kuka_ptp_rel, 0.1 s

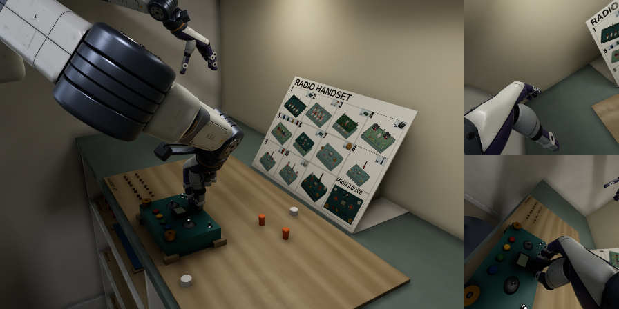R joints 35 70 -72 105 99 -39 -64, 390 -271 70, -1 -1 -100, 20 98 -1, 11, tips 14 32 124, 24 59 125, 6 58 125, -10 43 56, -22 42 51. L joints 94 37 -107 90 -121 56 -114, 664 167 269, 0 0 -100, -100 1 0, 96, tips 15 12 123, 21 -106 124, 4 -106 125, -13 -106 122, -28 -104 102. Torso joints 886. Base. Camera 21 -934 509, 53 75 -39, 82 -58 0

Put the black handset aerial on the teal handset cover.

R: PTP_REL {A1 -0.97, A2 0.91, A3 -0.39, A4 1.90, A5 -7.83, A6 3.67, A7 11.75}
R: GRIP(0.0)
